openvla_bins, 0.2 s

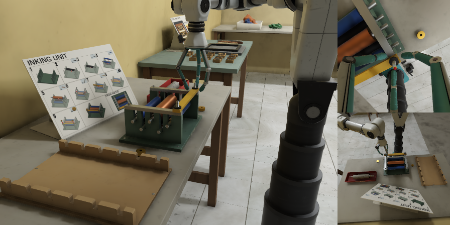R 98 -99 1104, 0 93 37, 98 -8 18, 45, tips 0 -27 200, 24 14 199, -28 16 200. Camera 457, 0 -93 -37

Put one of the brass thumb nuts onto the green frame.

128 128 128 128 128 128 64 128 128 128 128 128 128 130 127 128
